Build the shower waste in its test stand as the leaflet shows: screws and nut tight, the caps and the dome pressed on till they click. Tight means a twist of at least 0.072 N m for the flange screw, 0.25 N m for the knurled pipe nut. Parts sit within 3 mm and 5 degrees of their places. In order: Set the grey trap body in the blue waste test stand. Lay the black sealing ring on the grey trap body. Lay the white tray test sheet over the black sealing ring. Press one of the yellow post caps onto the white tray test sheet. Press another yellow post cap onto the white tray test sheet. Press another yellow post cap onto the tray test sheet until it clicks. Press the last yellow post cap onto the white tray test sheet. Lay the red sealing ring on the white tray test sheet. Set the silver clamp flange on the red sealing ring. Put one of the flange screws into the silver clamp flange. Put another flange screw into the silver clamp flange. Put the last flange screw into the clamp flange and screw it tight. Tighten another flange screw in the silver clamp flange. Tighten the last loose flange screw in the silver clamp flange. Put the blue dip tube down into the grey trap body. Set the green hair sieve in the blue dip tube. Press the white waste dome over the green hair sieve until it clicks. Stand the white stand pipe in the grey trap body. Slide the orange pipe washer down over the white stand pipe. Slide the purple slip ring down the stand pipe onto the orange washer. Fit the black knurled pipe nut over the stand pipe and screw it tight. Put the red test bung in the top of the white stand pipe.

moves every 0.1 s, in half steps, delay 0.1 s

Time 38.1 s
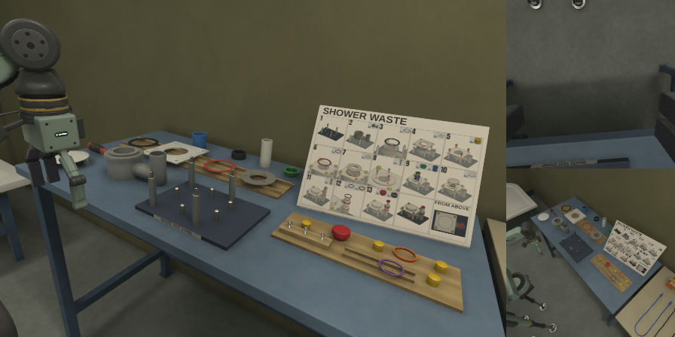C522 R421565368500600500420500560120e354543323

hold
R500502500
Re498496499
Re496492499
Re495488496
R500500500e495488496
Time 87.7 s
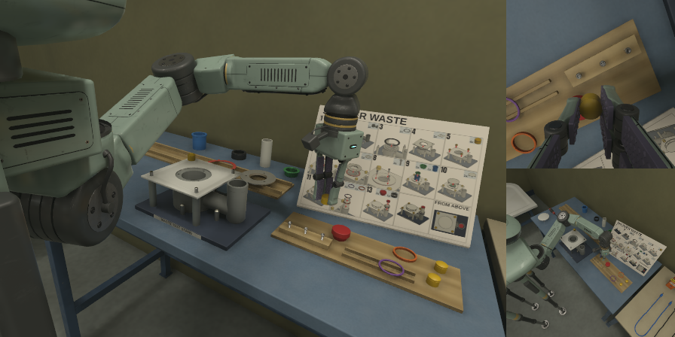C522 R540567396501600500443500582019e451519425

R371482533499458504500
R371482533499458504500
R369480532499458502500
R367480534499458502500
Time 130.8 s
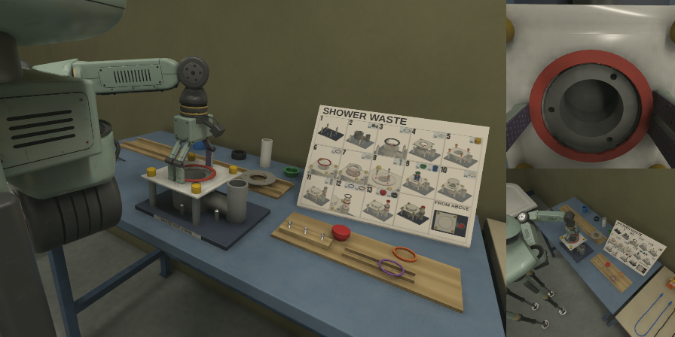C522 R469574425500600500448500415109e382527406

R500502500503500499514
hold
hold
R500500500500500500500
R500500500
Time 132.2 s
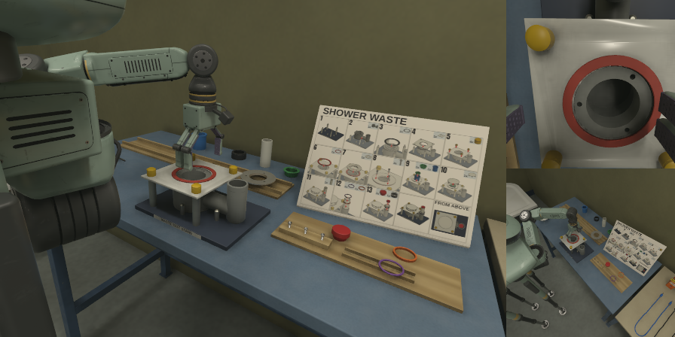C522 R475567431500600501448500414120e387524409

R592498590
R594506592
R594518592
R592532590501500498500
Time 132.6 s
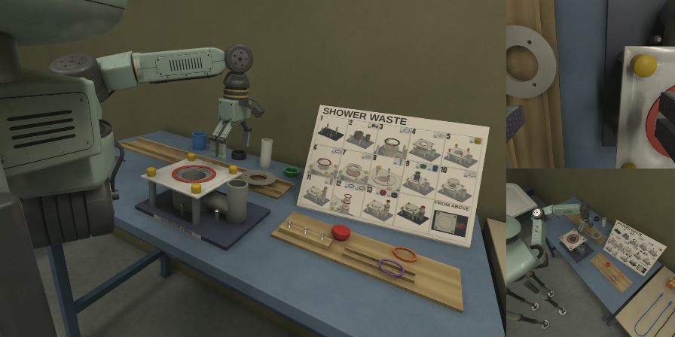C522 R494567450499600500448499415120e408522421

R582558578
R570578568
R546584547
R525580525
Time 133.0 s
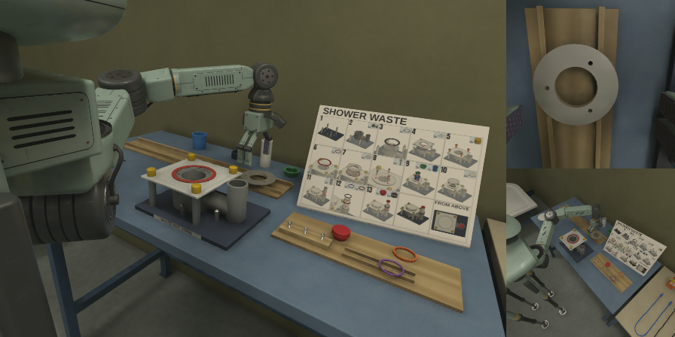C522 R511581466500600499448499415120e430530429

R509562511
R503540503
R499518502
R498506499
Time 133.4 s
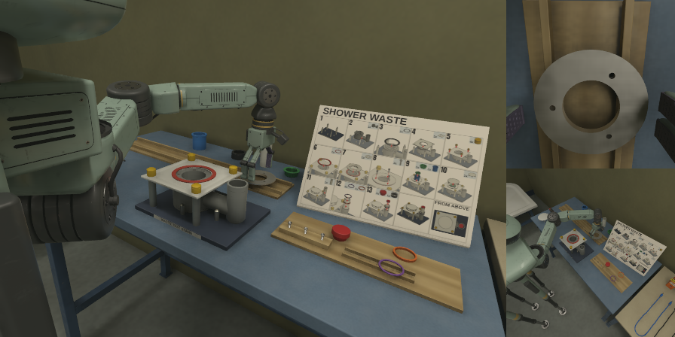C522 R512590467500600500448500415120e430535430

hold
hold
R500506500
R500512500
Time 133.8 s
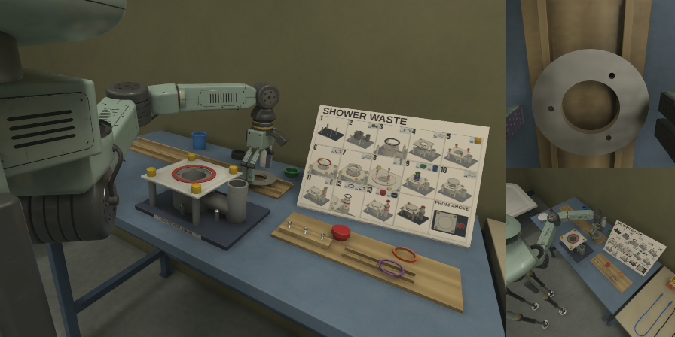C522 R512591467500600500448500415120e430535430

R500514500
R500512500
R500508500
hold
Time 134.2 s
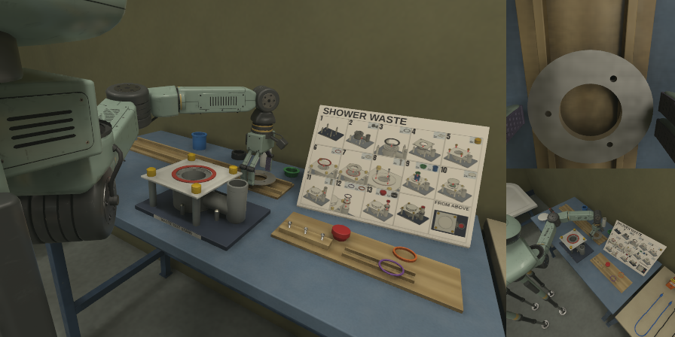C522 R512593467500600500448500415120e430536431

hold
R500500500500500500460
R500500500500500500460
R500500500500500500460
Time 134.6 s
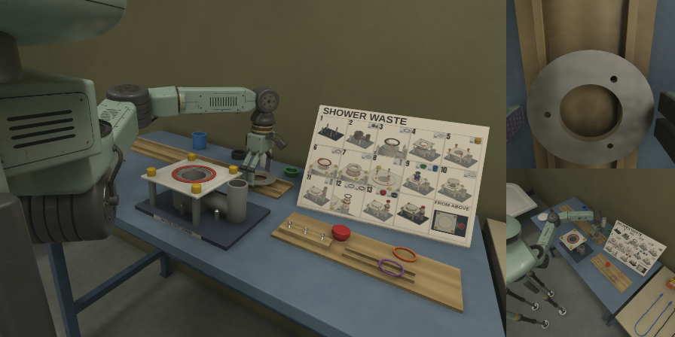C522 R512593467500600500448500415117e430536431

R500500500500500500460
R500500500500500500490
R500500500500500500490
R500500500500500500490
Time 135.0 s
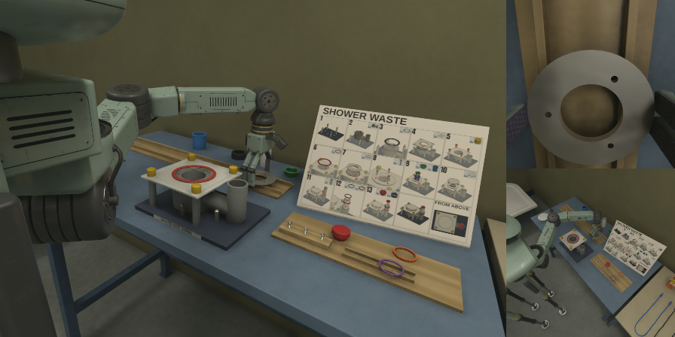C522 R512593467500600500448500415112e430536431

hold
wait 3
R500486500
R498468499
R492438493
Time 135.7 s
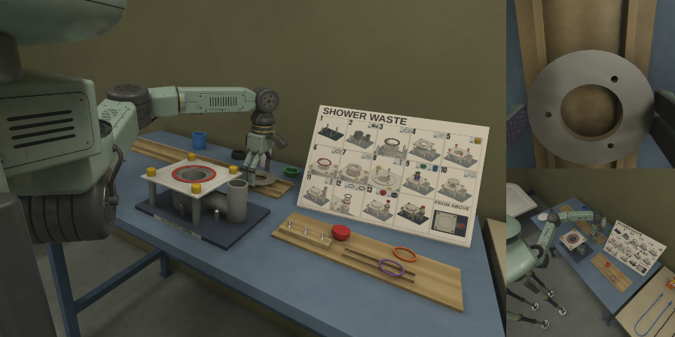C522 R512592467500600500448500415112e430535430

R480412483
R462402462
R443410443
R425432427
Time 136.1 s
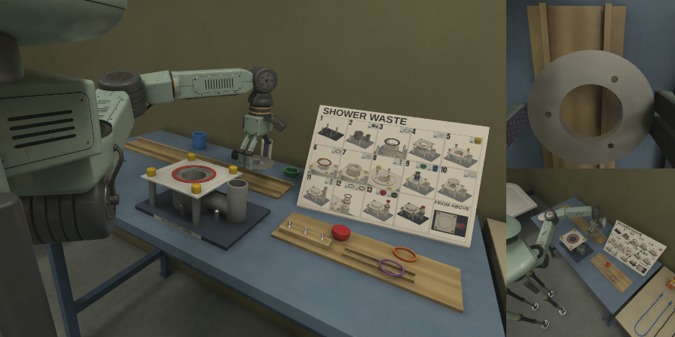C522 R507575462501600501448501415112e422526427

R412452416
R406472410
R404484407
R408496408
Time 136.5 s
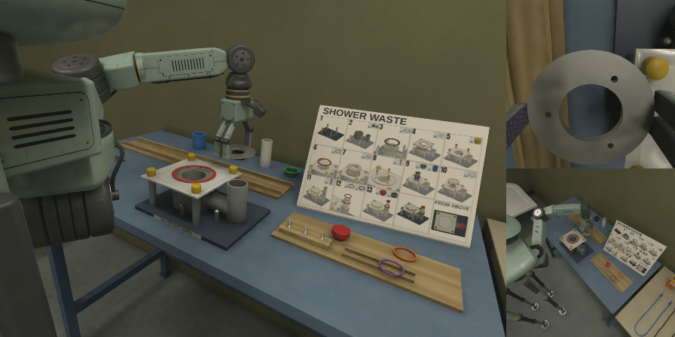C522 R491566447501600501448502415112e406522420

R409504411
R425514427
R443522443
R465528465
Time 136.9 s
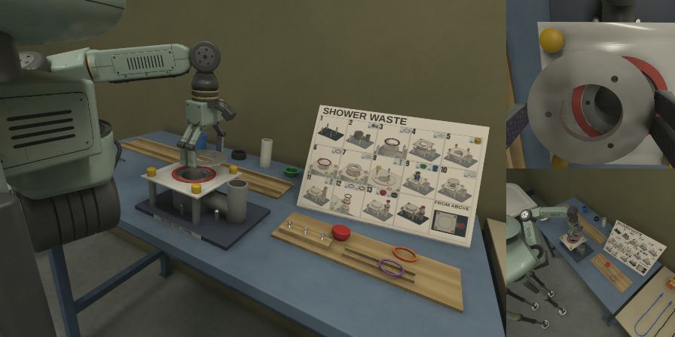C522 R473567430501600501448501415112e387523409

R484526484497502501500
R497516495
hold
hold
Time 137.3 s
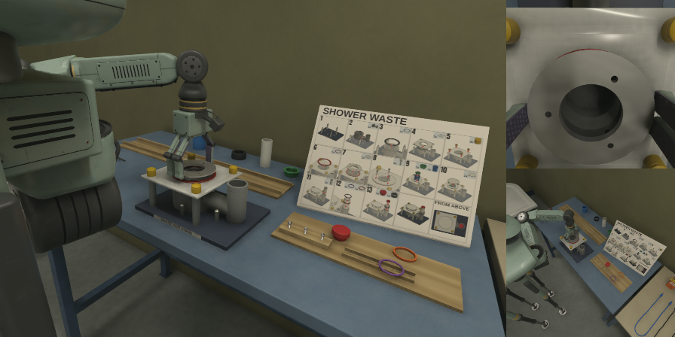C522 R469572425500600500447500415112e382526406

hold
R499504502
R499510502
R500512500
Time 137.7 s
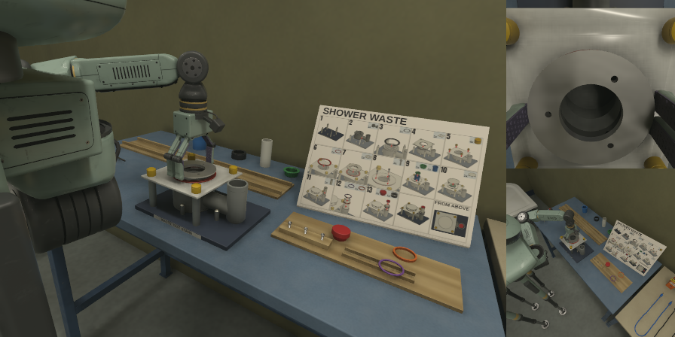C522 R469573425500600500447500415112e382527406

R500510500
R500508500
R500506500
hold
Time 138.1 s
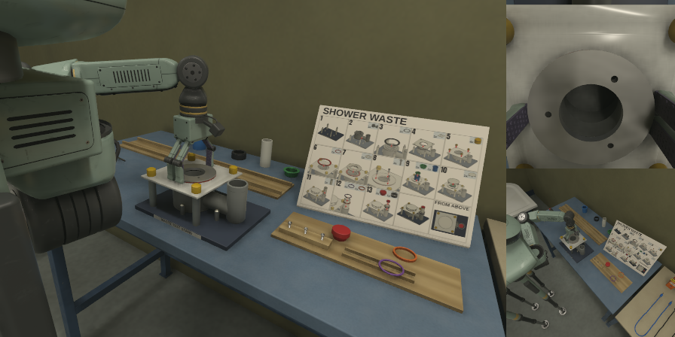C522 R469575425500600500447500415112e382528406

hold
R500502500500500500514
hold
hold
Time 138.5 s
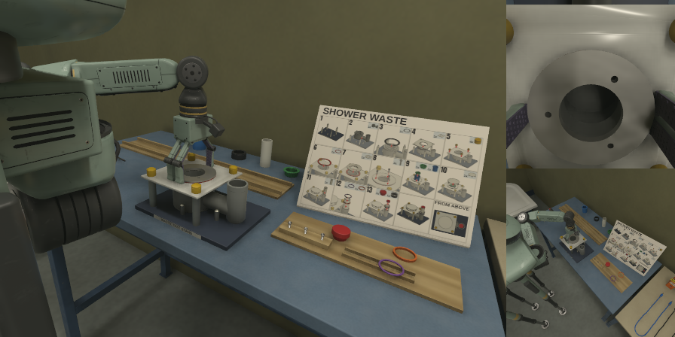C522 R469575425500600500447500415115e382528406

hold
hold
hold
R500484500
R500466500
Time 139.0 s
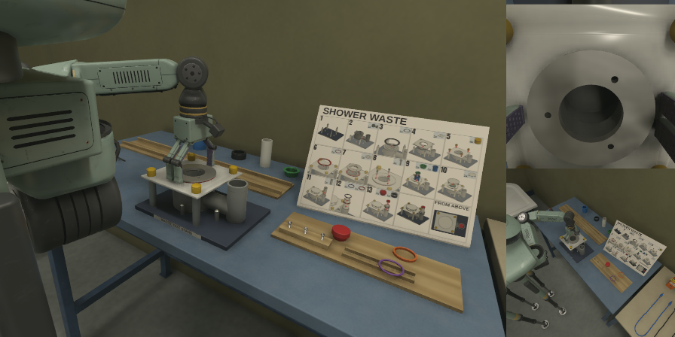C522 R469575425500600500447500415120e382528406

R504444499
R512430496500500500460
R537432485500500500460
R563448475500500500460
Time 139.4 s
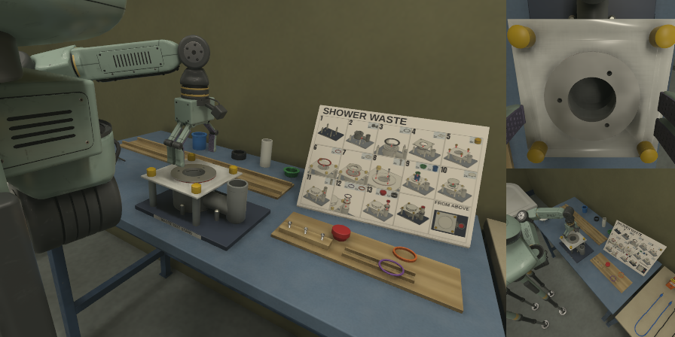C522 R471562424500600500447500415116e384523406

R585470467500500500460
R592490463500500500460
R593506461500500500460e583486542
R591514461500500500460e587504548
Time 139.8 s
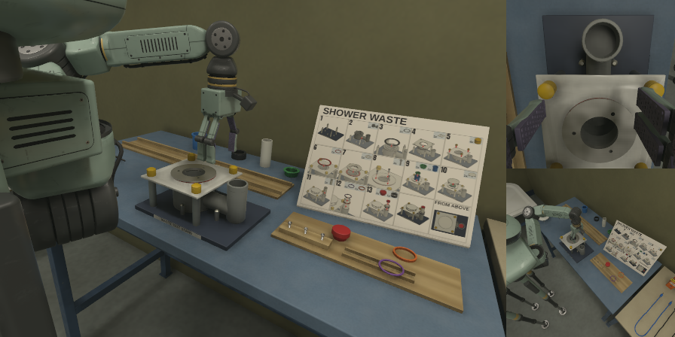C522 R488557417500600500447500415083e397514412

R593522461500500500460e589504542
R591530461501498498460e592516541
R589534462499498497462e592526539
R588540464e591522530
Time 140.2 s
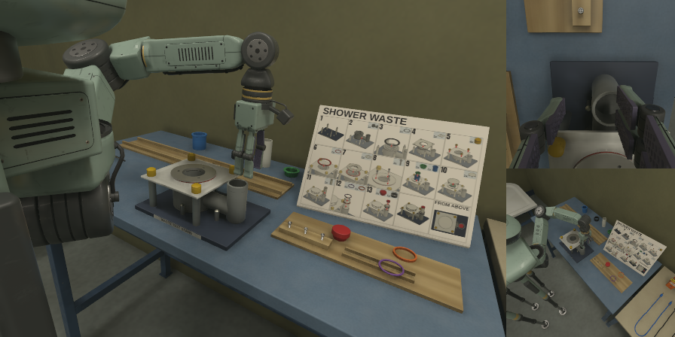C522 R509563408500600500448500414042e422516423

R583548466e587512518
R576558468
R559568475
R544574483
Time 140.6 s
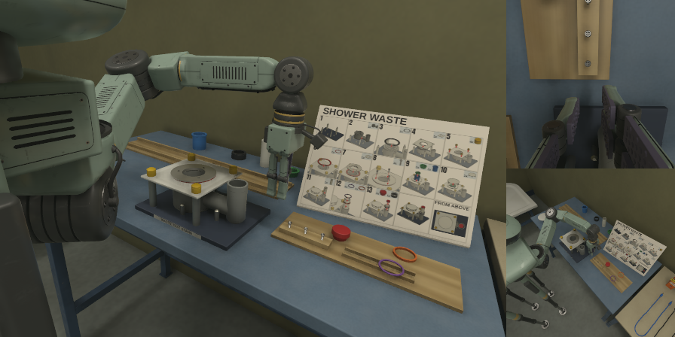C522 R525575402499600500448499414022e439519426

R522558490
R508540496
R501522498
hold
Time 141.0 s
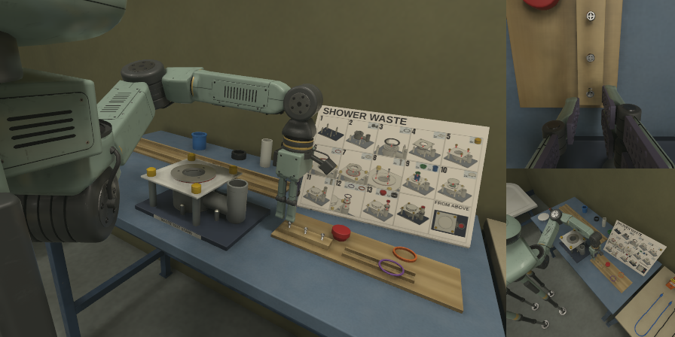C522 R528584400500600500448500414022e442523428

hold
hold
R499508502
R499516502
R499520502
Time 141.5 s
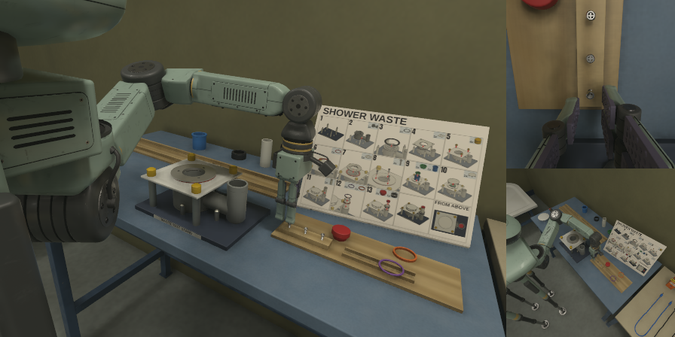C522 R528585400500600500448500414022e442523428

R500518500
R501512498
hold
hold
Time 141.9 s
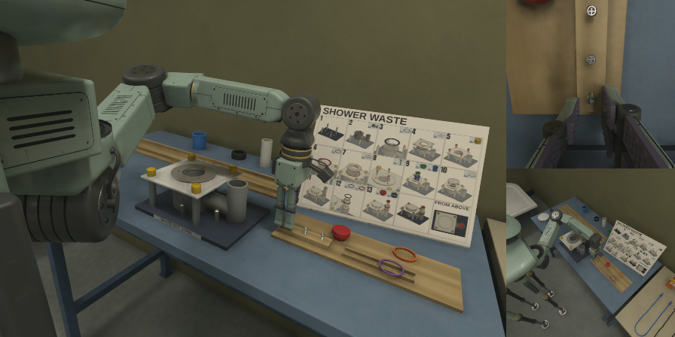C522 R528588401500600500448500414022e442525428

R499500502500500500477
hold
hold
hold
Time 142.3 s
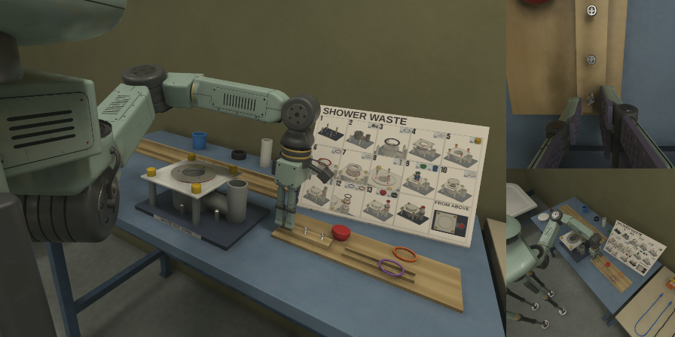C522 R528588401500600500448500414015e442525428

hold
hold
hold
hold
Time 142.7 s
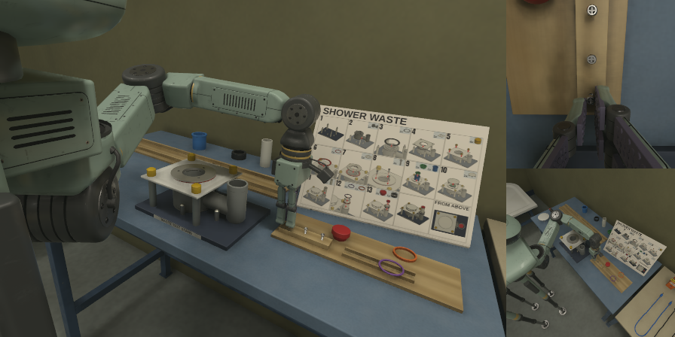C522 R528588401500600500448500414008e442525428

hold
hold
R501484498
R500466500
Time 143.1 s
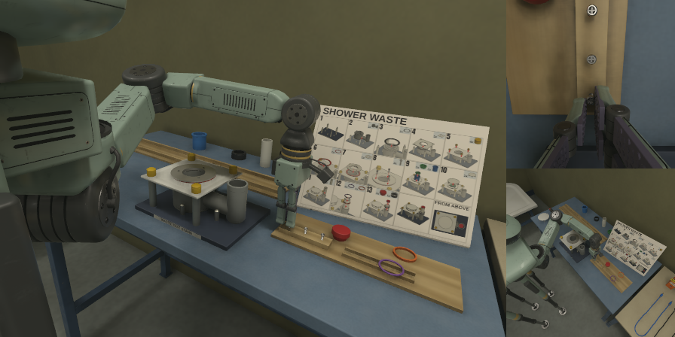C522 R528588401500600500448500414007e442525428

R491436503
R474414508
R445406520
R416412531
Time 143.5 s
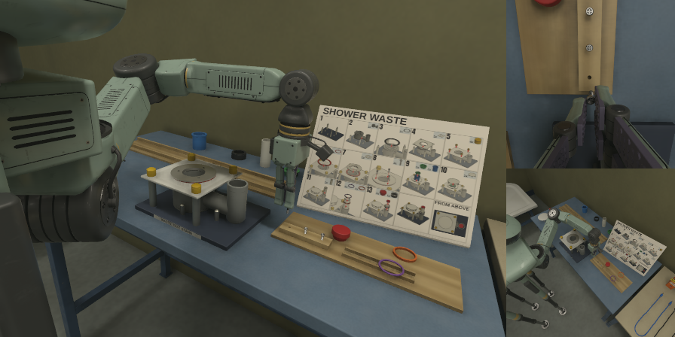C522 R525574402501600500448500415007e439520427

R394428539
R382440543
R378454544
R375460545
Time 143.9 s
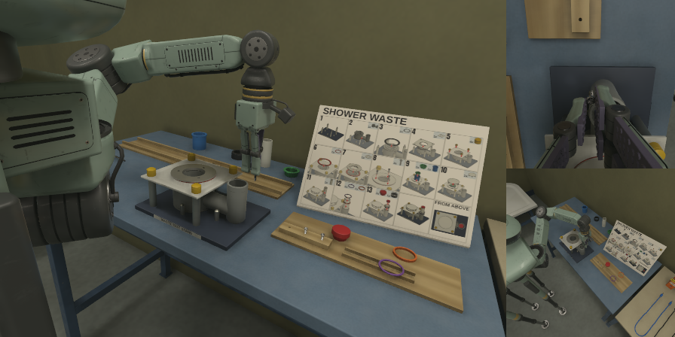C522 R499558411501600500448501414007e411518421

R373466546
R372472548e389506440
R373486546e392494424
R378502544e401494417
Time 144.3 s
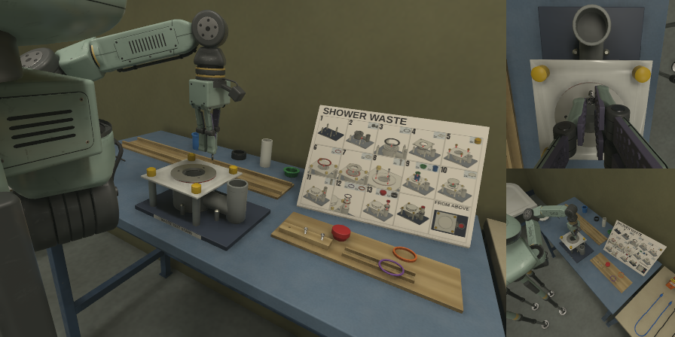C522 R473552421501600500448500414007e388520409

R404530536e423508432
R432550526e445504444
R466548514e469502467
R485536506
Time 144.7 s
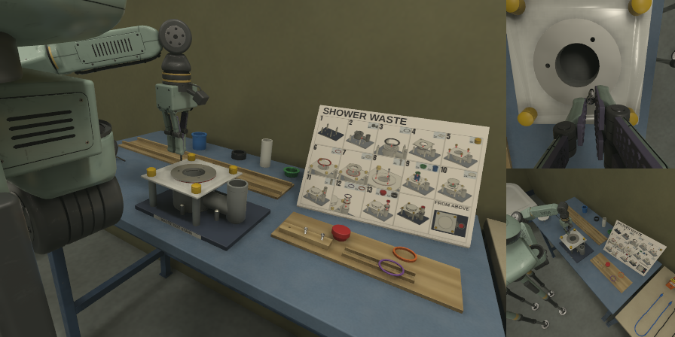C522 R458560426500600499448500414007e376521397

R497520501
hold
hold
hold
R500506500
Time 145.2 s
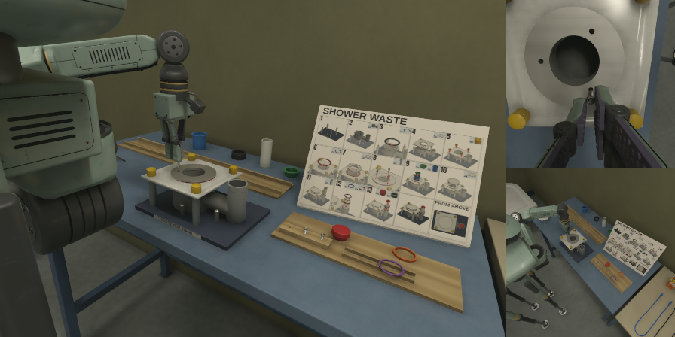C522 R458562426500600500448500414007e375522397

R500510500501500498500
R498512499501500496500
R498510499
R500510500
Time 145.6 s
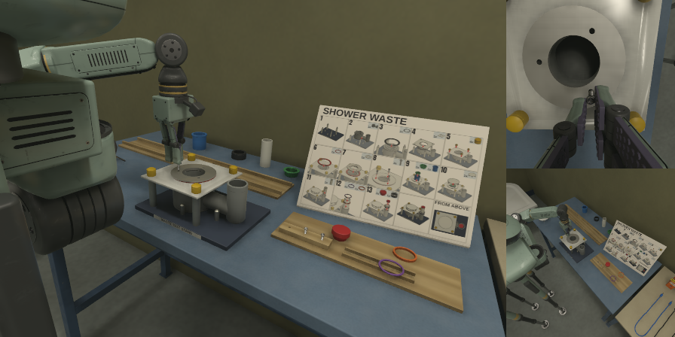C522 R458564426502600500448501414007e374524396

R502508501
R502506501
R500504500
hold
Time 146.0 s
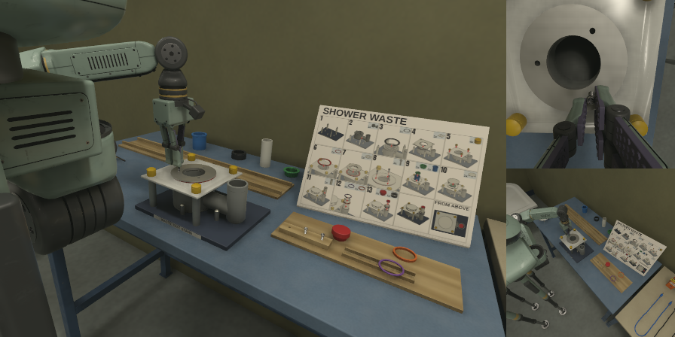C522 R458566426502600500448501414007e374525397

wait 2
R500502500
R500506500
R500508500
R500508500
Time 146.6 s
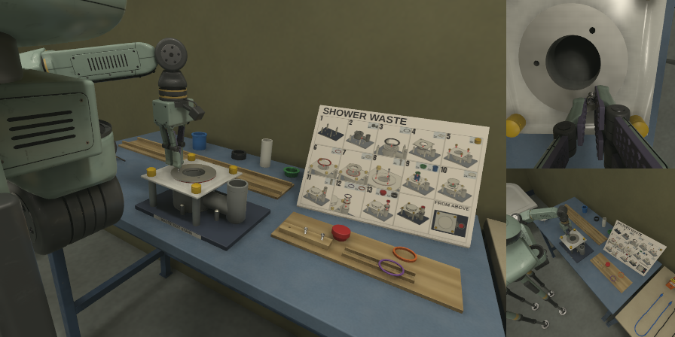C522 R458567426502600500448501414007e373525397

R500508500
R500506500
hold
hold
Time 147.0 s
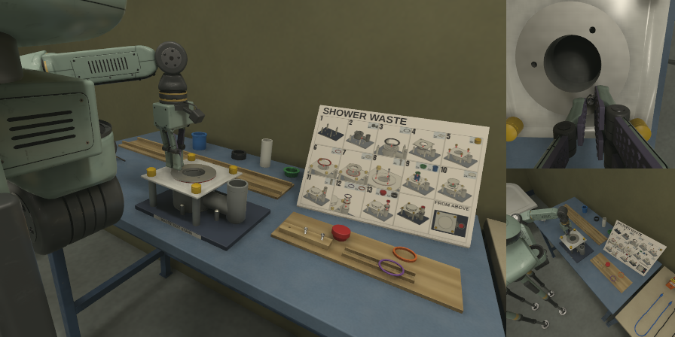C522 R458568426502600500448501414007e373526397

R500504500
R500508500
R500510500
R500508500
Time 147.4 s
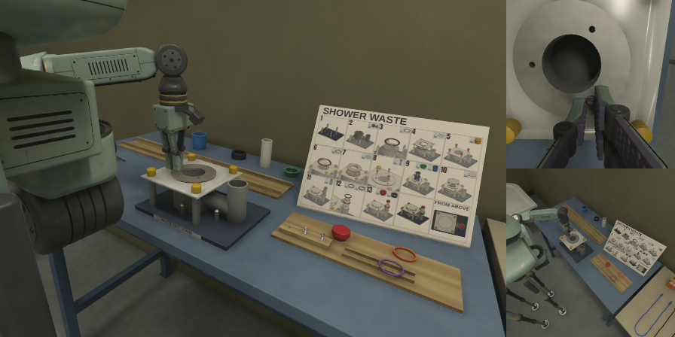C522 R458569426502600500448501414007e373526397

hold
hold
R500504500500500500514
R500504500500500500512
hold
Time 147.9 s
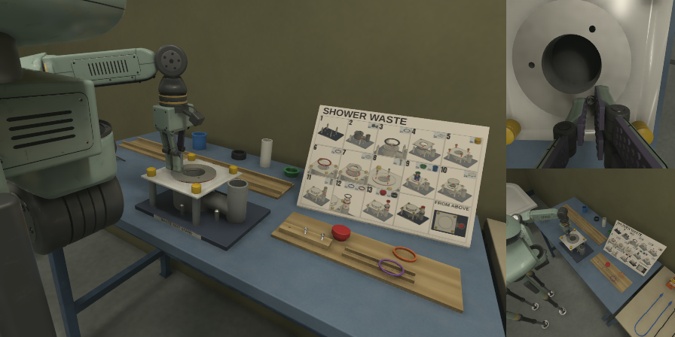C522 R458569426502600500448501414008e373527397

hold
hold
hold
hold
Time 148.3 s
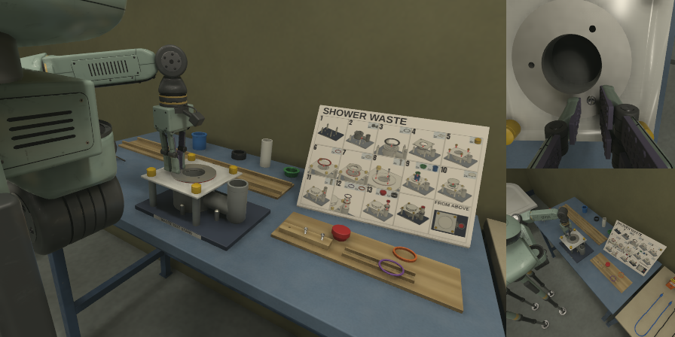C522 R458570426502600500448501414019e373527397

hold
R501488498
R503474499
R515454494
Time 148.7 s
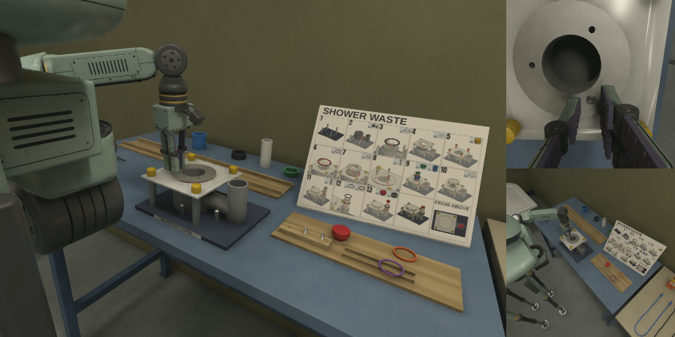C522 R458568426502600500448501414020e373526397

R532448485500498500503
R568456474500494500500
R596474464500492500500
R616492456499492502500e589464561
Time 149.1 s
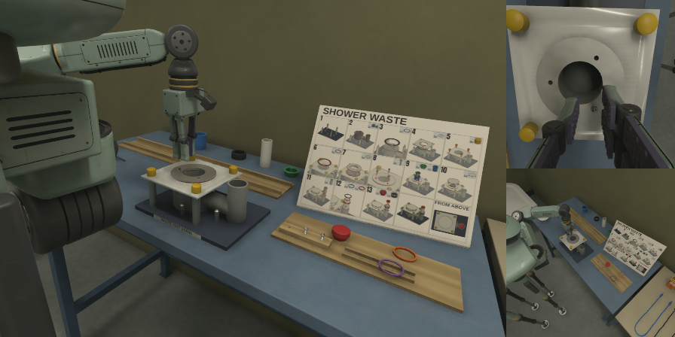C522 R471558421502600501451501413023e383516402

R617504452499490502500e599484571
R622512450500488500500e611502577
R622516450501488498500e617502566
R619522453498488499500e621512559
